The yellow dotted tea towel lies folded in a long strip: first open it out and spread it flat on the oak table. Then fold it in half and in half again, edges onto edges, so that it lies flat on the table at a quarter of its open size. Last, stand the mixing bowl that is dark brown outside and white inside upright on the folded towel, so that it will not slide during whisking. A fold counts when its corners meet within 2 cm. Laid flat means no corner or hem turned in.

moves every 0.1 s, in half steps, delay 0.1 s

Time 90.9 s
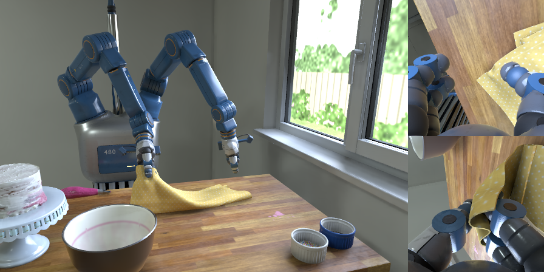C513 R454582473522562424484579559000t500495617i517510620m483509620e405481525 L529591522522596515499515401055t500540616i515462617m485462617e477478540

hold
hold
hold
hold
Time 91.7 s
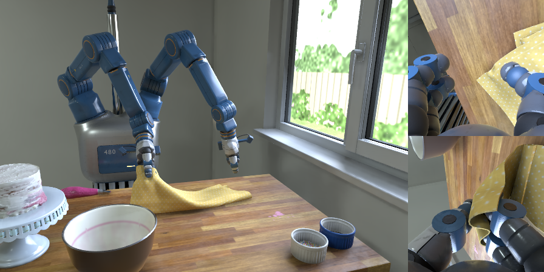C513 R454582473522562424484579559000t500495617i517510620m483509620e405481525 L529591522522596515499515401055t500540616i515462617m485462617e477478540

hold
hold
hold
hold
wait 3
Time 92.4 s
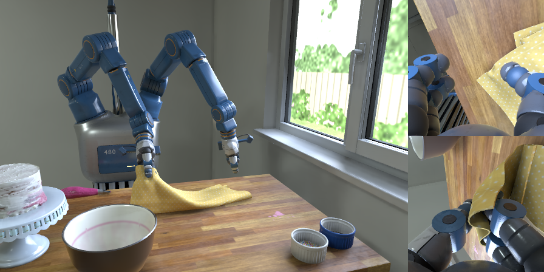C513 R454582473522562424484579559000t500495617i517510620m483509620e405481525 L529591522522596515499515401055t500540616i515462617m485462617e477478540

hold
hold
hold
hold
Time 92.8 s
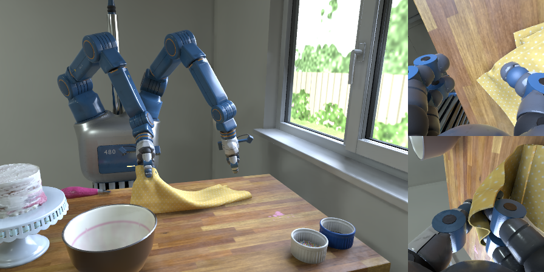C513 R454582473522562424484579559000t500495617i517510620m483509620e405481525 L529591522522596515499515401055t500540616i515462617m485462617e477478540

hold
hold
hold
hold
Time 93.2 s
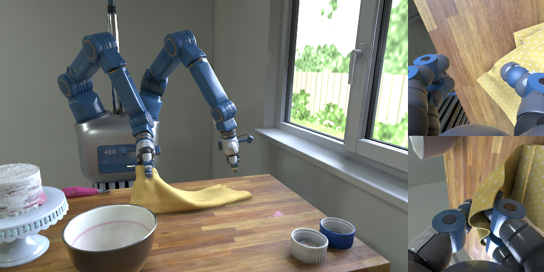C513 R454582473522562424484579559000t500495617i517510620m483509620e405481525 L529591522522596515499515401055t500540616i515462617m485462617e477478540

hold
hold
hold
hold
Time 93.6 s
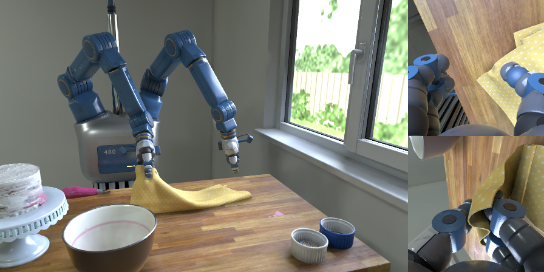C513 R454582473522561424484579559000t500495617i517510620m483509620e405481525 L529591522522596515499515401055t500540616i515462617m485462617e477478540

hold
hold
hold
hold
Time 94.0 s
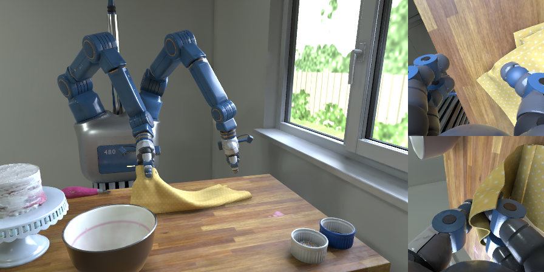C513 R454582473522562424484579559000t500495617i517510620m483509620e405481525 L529591522522596515499515401055t500540616i515462617m485462617e477478540

hold
hold
hold
hold
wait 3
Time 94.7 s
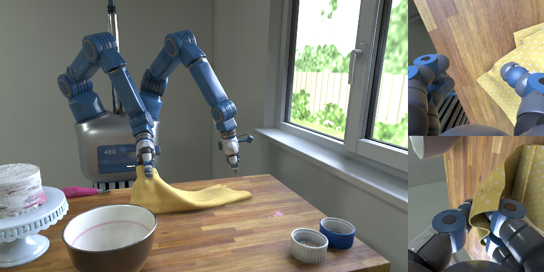C513 R454582473522562424484579559000t500495617i517510620m483509620e405481525 L529591522522596515499515401055t500540616i515462617m485462617e477478540

hold
hold
hold
hold
hold
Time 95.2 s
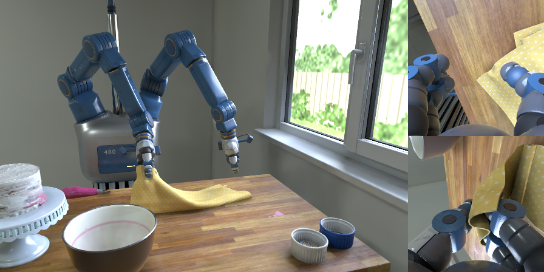C513 R454582473522561424484579559000t500495617i517510620m483509620e405481525 L529591522522596515499515401055t500540616i515462617m485462617e477478540

hold
hold
R500498500500498500500 L487500495494498501500t500501500i500499500m500499500
R500496500500496500500 L474502490485496501500t500507500i500493500m500493500
R498494500502494500500 L462500485481496502500t500512500i500488500m500488500
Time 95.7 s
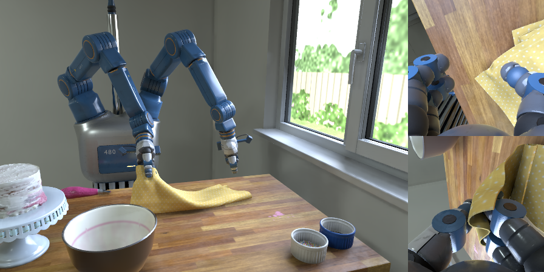C513 R454582472522562424483579559000t500495617i517510620m483509620e405481525 L528591521521597512500512401056t500540616i515461617m485462617e476477540

R498492500502492500500 L457500482477496503500t500513500i500487500m500487500
R500492500500492502500 L450502478473496502500t500509500
R500490500500492502500 L444504477469496501500
R500488500502490500500 L438504475467494502500
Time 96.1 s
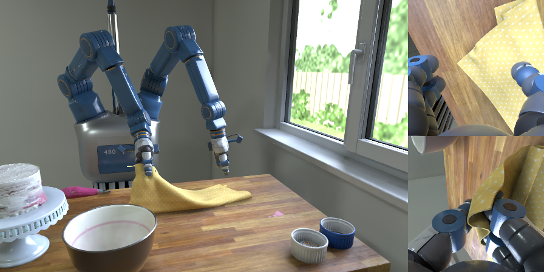C513 R454580472526562426479578558000t500495617i517510620m483509620e403480524 L518591517520598494503494400081t500553616i515449618m485449618e476472543

R500490498502488500500 L434504474464494504500
R500492500502490500500 L433504472465494502500
R500490500502492500500 L435506472465494502500e527502517
R500490498500492500500 L435510472464494504500e529514509
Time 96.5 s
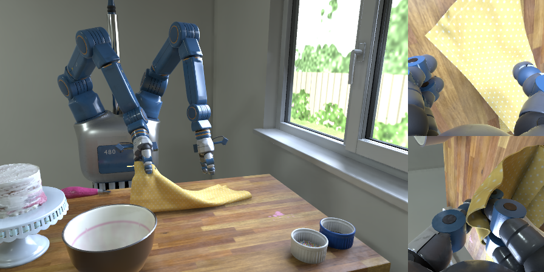C513 R454578472531563429474577558000t500495617i517510620m483509620e400477523 L503592511520593470508468405083t500554616i515448618m485448618e480468549

R500494498500494500500 L435512472462494504500
R500496500502494500500 L435514472465494502500
R500494500502494500500 L435512472465494502500e526546486
L440512476467494502500e530552486
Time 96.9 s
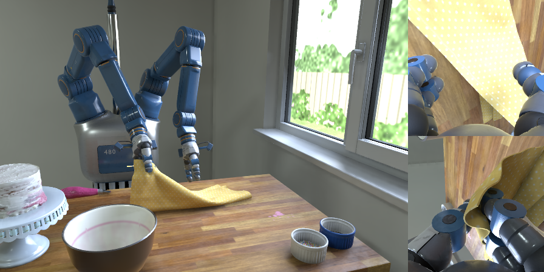C513 R454577472534564431471577557000t500495617i517510620m483509620e398476522 L489595505520583447513445418084t500554616i515448618m485448618e485473548

R500496502500496500500 L447510479470494503500e524554485
R500496502 L455510481475496502500e518554484
R498496500500498500500 L460508485477496501500e521554489
R498498500500498500500 L466506486481498502500
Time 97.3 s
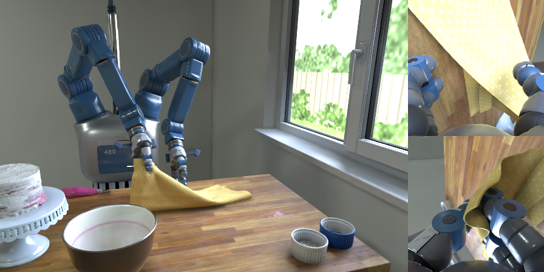C513 R454576472536564432470577557000t500495617i517510620m483509620e397475522 L478598500521570432517429432084t500554616i515448618m485448618e490485545

R500498500 L476506490487498501500
L487504495492498500500
hold
hold
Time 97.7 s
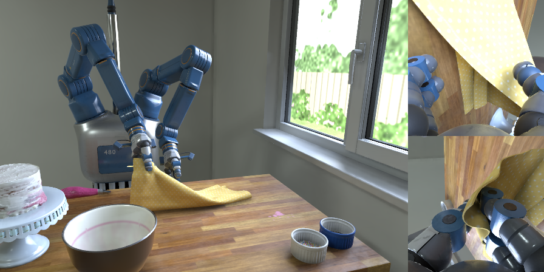C513 R454576471536564433469577556000t500495617i517510620m483509620e396475522 L474599498522564427518423439084t500554616i515448618m485448618e491492543

hold
hold
hold
hold
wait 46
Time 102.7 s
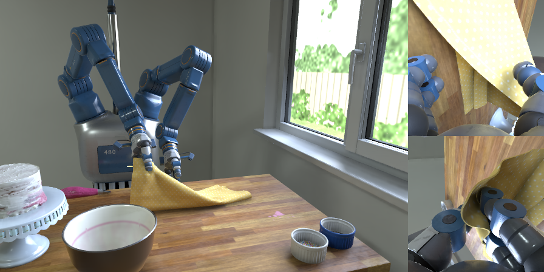C513 R454576471536564432469577556000t500495617i517510620m483509620e396475522 L474599498522564427518423439084t500554616i515448618m485448618e491492543

hold
hold
hold
hold
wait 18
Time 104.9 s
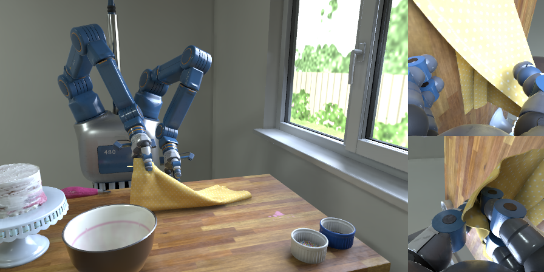C513 R454576471536564432469577556000t500495617i517510620m483509620e396475522 L474599498522564427518423439084t500554616i515448618m485448618e491492543

hold
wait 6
L502500492
L506500483
L507502477
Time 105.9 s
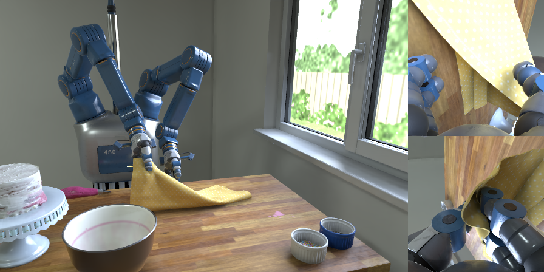C513 R454576471536564432469577556000t500495617i517510620m483509620e396475522 L474599497522564426518423439084t500554616i515448618m485448618e491492542

L508502473500498500500
L511502470
L516500467500498500500
L519500470
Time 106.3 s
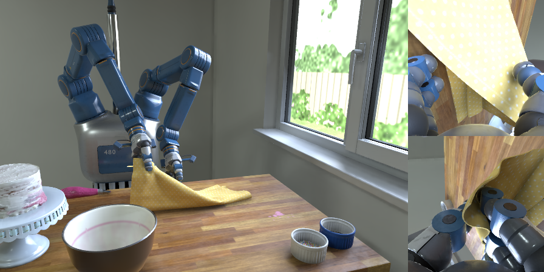C513 R454576471536564432469577556000t500495617i517510620m483509620e396475522 L476599491523564427519423439084t500554616i515448618m485448618e491493542

L518500474500498500500
L518500477
L517500481500498500500
L511500490
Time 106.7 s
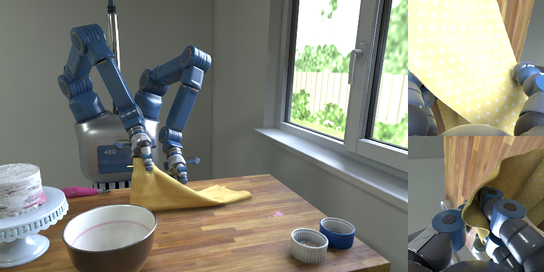C513 R454576471536564432469577556000t500495617i517510620m483509620e396475522 L480600485524564427520423439084t500554616i515448618m485448618e491493542

hold
hold
hold
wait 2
L512502509500496500500t500495500i500505500m500505500e500498500
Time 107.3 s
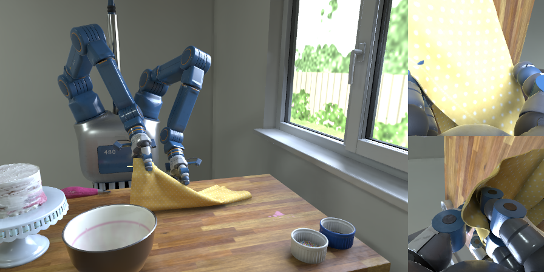C513 R454576471536564432469577556000t500495617i517510620m483509620e396475522 L481600484524564427520423439084t500554616i515448618m485448618e491493542

L525506518500494500500t500489500i500511500m500511500e509502506
L532506522500494500500t500488500i500512500m500512500e525508518
L537504525500492500500t500489500i500512500m500512500e533512526
L541504528500490500500t500488500i500512500m500512500e532508528
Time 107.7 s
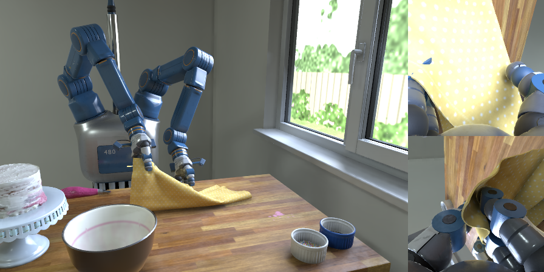C513 R454576471536564432469577556000t500495617i517510620m483509620e396475522 L487601487527564429523424440065t500544616i515457618m485457618e493494544

L542504532500490500500t500488500i500512500m500512500
L541504536500490500500t500490500i500510500
L542504539500490500500t500497499i500503499m500503499
L543504537500490500500t500498500i500502500m500503500
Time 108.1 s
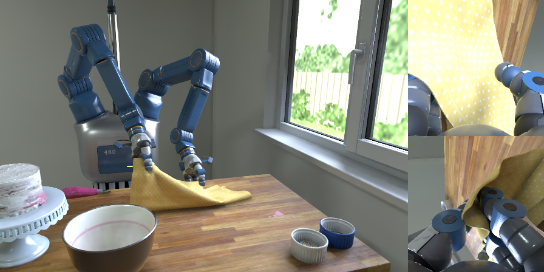C513 R454576471536564432469577556000t500495617i517510620m483509620e396475522 L496602495532565431528424442041t500532616i515469618m485469618e500495549

L541504536500490500500t500499500i500501500m500501500
L537504535500492500500t500496499i500503499m500503499e531510536
L535504533500492500500t500498500i500502500m500502500e532510538
L532504530500492500500i500501500m500501500e519506525
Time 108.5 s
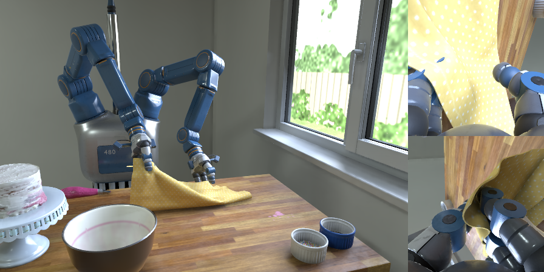C513 R454576471536564432469577556000t500495617i517510620m483509620e396475522 L505603502537565433532424444037t500530616i515470617m485471617e505495556

L527504525500494500500t500497499i500503499m500503499
L520504521500496500500t500499500i499500500m501500500
L514504518500496498500t500498500i500502500m500502500
L511504513500496500500t500500501
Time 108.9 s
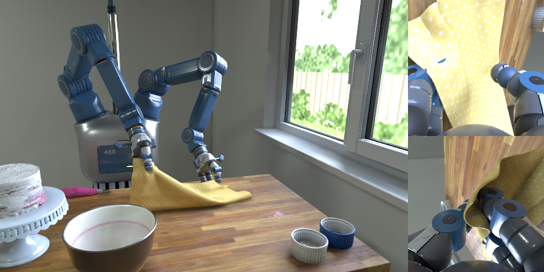C513 R454576471536564432469577556000t500495617i517510620m483509620e396475522 L510604507540565435534424445034t500528615i515472617m485472617e509496561

L506504510t500499500i500501500m500501500
Lt500496498i500503499m500503499
Lt500500499i500501500m500501500
Lt500501500
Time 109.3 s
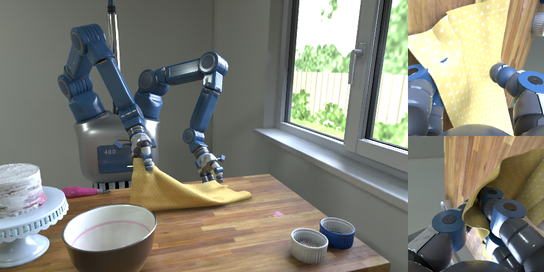C513 R454576471536564432469577556000t500495617i517510620m483509620e396475522 L511605509541565436535424445030t500526615i515474617m485474617e510497562

Lt500502501
hold
hold
hold
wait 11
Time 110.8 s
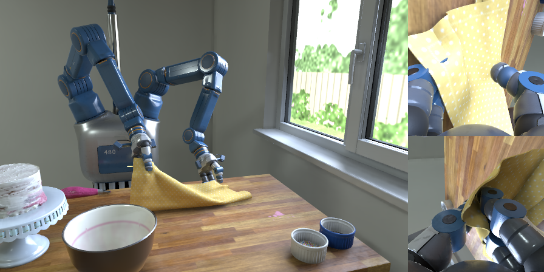C513 R454576471536564432469577556000t500495617i517510620m483509620e396475522 L511605509541565436535424445032t500528616i515474617m485474617e509497562

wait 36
Lt500497500i500503500m500503500
L500498502t500495500i500504500m500504500
Li500504500m500504500
L500498502t500495500i500504500m500504500
L497498503t500495500i500505500m500505500
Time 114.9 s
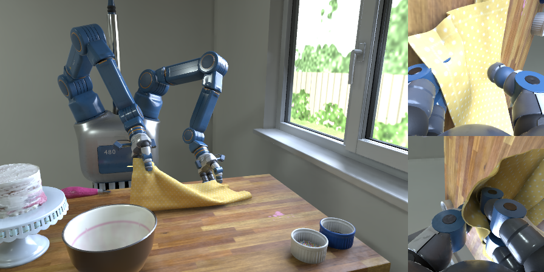C513 R454576471536564432469577556000t500495617i517510620m483509620e396475522 L511604509541565436535424445025t500524616i515477617m485477617e510497562

Lt500495500
Lt500495500i500505500m500505500
L500498502t500495500i500505500m500505500
Lt500495500i500505500m500505500
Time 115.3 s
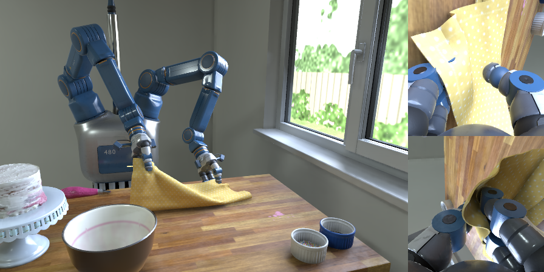C513 R454576471536564432469577556000t500495617i517510620m483509620e396475522 L511604509541565436535424445015t500519616i515481617m485482617e510497562

L499498504t500495500i500505500m500505500
Lt500495500i500507503m500507503
L500498502t500495500i500507502m500507502
L498498501t500495500i500508500m500508500
